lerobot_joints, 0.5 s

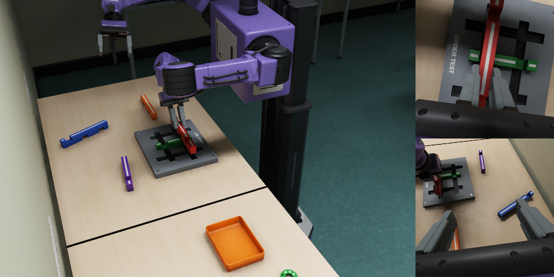R joints 129 83 53 110 123 72 -99, 474 -247 260, 15 80 -58, 98 -6 17, 94. L joints 94 8 72 110 52 122 152, 319 37 76, -2 46 -89, 100 6 0, 19. Torso joints 677. Base. Camera 633 1354 936, -25 -79 -57, -95 32 -3
{"right_j1.pos": 129.5, "right_j2.pos": 82.8, "right_j3.pos": 52.8, "right_j4.pos": 109.8, "right_j5.pos": 123.0, "right_j6.pos": 72.4, "right_j7.pos": -98.9, "right_grip.pos": 100, "left_j1.pos": 94.2, "left_j2.pos": 8.0, "left_j3.pos": 71.8, "left_j4.pos": 110.2, "left_j5.pos": 52.4, "left_j6.pos": 122.3, "left_j7.pos": 152.5, "left_grip.pos": 20, "t1.pos": 677.3, "forward.pos": 0.0, "left.pos": 0.0, "turn_left.pos": 0.0}

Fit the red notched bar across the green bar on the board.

{"right_j1.pos": 129.5, "right_j2.pos": 82.8, "right_j3.pos": 52.8, "right_j4.pos": 109.8, "right_j5.pos": 123.0, "right_j6.pos": 72.4, "right_j7.pos": -98.9, "right_grip.pos": 100, "left_j1.pos": 93.2, "left_j2.pos": 7.5, "left_j3.pos": 71.2, "left_j4.pos": 109.5, "left_j5.pos": 51.9, "left_j6.pos": 121.9, "left_j7.pos": 153.2, "left_grip.pos": 0, "t1.pos": 677.3, "forward.pos": 0.0, "left.pos": 0.0, "turn_left.pos": 0.0}
